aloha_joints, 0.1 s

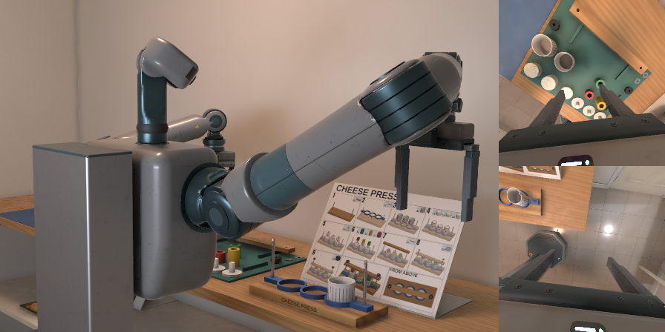R joints 17 118 4 120 -55 94 -152, 352 -481 331, 0 0 -100, 0 -100 0, 128. L joints 86 59 -69 94 -91 107 -98, 602 433 173, -1 0 -100, 74 -68 0, 86. Torso joints 705. Base. Camera -814 -1181 592, 69 71 -14, 72 -70 1
[1.499, 1.029, -1.209, 1.645, -1.582, 1.874, -1.705, 0.67, 0.298, 2.066, 0.069, 2.096, -0.963, 1.645, -2.651, 1.00, 0.705, 0.000, 0.000, 0.000]

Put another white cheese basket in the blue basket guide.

[1.457, 1.081, -1.220, 1.531, -1.642, 1.820, -1.874, 0.67, 0.296, 2.066, 0.069, 2.096, -0.963, 1.644, -2.651, 1.00, 0.705, 0.000, 0.000, 0.000]
